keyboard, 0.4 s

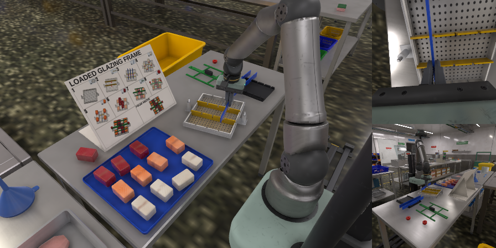R 179 669 920, 1 100 2, -92 0 38, 3. Base. Camera 749, -1 65 76, 100 1 0

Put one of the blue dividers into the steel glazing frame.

> a4 f18 s7 x3
